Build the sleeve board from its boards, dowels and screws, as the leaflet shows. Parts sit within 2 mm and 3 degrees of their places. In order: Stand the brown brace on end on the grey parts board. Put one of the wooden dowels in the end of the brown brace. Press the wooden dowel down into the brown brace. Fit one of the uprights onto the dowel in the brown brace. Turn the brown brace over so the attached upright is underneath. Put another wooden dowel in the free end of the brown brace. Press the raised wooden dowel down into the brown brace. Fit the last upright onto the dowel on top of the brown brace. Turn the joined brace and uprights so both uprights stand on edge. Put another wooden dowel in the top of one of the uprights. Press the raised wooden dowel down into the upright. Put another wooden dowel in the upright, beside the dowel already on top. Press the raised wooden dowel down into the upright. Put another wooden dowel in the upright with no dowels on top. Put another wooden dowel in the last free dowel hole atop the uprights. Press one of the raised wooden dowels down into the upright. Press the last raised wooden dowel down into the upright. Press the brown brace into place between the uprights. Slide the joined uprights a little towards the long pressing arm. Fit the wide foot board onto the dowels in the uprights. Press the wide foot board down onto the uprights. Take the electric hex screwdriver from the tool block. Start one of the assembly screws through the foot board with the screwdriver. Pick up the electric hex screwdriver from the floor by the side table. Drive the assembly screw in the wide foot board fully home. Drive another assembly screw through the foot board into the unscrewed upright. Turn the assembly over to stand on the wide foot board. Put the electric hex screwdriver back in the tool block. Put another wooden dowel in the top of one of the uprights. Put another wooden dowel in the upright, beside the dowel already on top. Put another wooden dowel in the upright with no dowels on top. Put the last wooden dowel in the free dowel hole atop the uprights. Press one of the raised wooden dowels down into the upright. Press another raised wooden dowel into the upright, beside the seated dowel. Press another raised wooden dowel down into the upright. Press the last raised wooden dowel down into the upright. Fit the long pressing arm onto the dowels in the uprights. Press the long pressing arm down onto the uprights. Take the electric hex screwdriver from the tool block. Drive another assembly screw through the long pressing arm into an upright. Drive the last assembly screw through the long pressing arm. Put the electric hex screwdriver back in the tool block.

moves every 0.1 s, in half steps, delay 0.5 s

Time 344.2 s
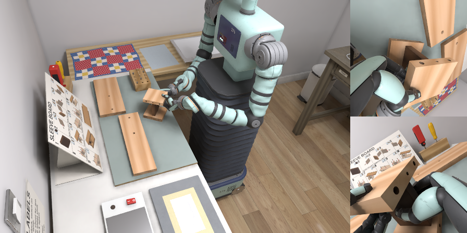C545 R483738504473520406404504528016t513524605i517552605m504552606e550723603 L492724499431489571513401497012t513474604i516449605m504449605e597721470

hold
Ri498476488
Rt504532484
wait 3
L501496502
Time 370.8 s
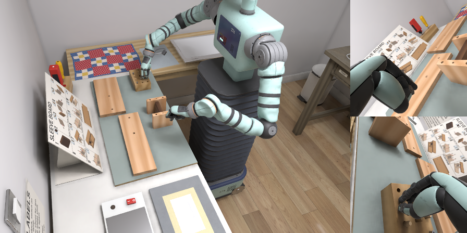C545 R465738563502600498455499411000t513533604i520544605m506547605e515691645 L503712457472595515595530490000t517463568i515460604m505463563e604712446

hold
hold
hold
hold
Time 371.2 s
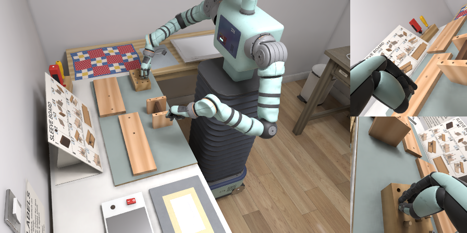C545 R465738563502600498455499411000t513533604i520543605m505546605e515691645 L503712457472595515595530490000t517463568i515460604m505463563e604712446

Rt499505499
R502494499
R503490501
R503486501
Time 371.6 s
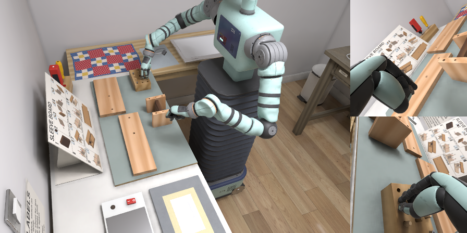C545 R465738563502600498455499411000t513533604i520543606m505546605e515691645 L503712457472595515595530490000t517463568i515460604m505463563e604712446

R503484501i499498499m500496498
R503486501t499505498
hold
hold
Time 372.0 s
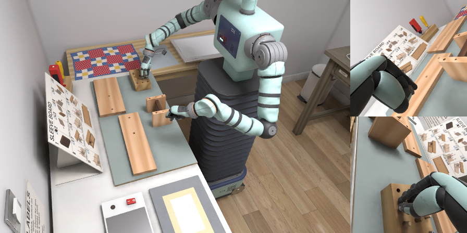C545 R465737563502600498455499411000t513533605i520543606m505546605e515691645 L503712457472595515595530490000t517463568i515460604m505463563e604712446

hold
R502496499t500506498
R502488499
R503476498
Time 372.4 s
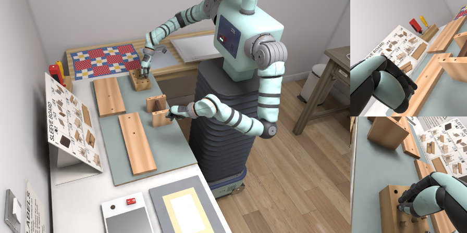C545 R465735563502600498455499411000t513533604i520542605m505546605e514690645 L503712457472595515595530490000t517463568i515460604m505463563e604712446

R507460489
R514448473e480490489
R525450451
R532456432
R535458426
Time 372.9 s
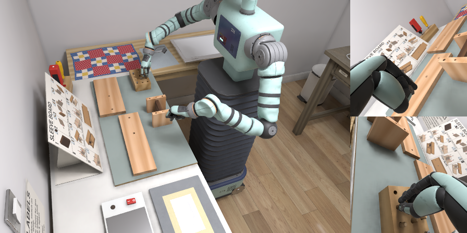C545 R465733563502600498455499411000t513534604i520542605m505546605e514689646 L503712457472595515595530490000t517463568i515460604m505463563e604712446

R536462423
R538472422e465518432
R538484422
R539492419
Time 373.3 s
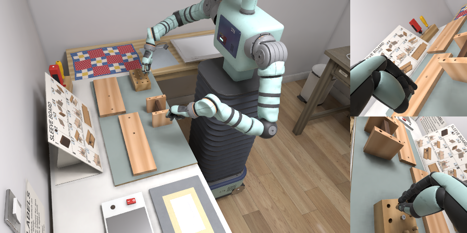C545 R469724555501600498455499411000t513534604i520542605m505546605e508688640 L503712457472595515595530490000t517463568i515460604m505463563e604711446

R539496417
R539498417e489522414
R540496418
R539496419500500500500
